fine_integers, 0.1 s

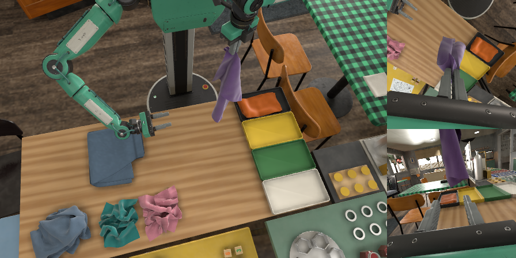R 495 -188 204, 0 100 9, 100 0 1, 44. L 493 60 607, 0 0 -100, -41 91 0, 3. Base. Camera 1034 -239 1293, -39 13 -91, 25 97 3
49456,-18759,20400,-11428,-11439,-12580,4365,49270,6027,60723,6546,-30720,10,338,0,0,0

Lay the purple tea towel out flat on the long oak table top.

49435,-18768,20400,-11429,-11438,-12578,4365,49225,6013,60849,8958,-30185,38,360,-10,1,0
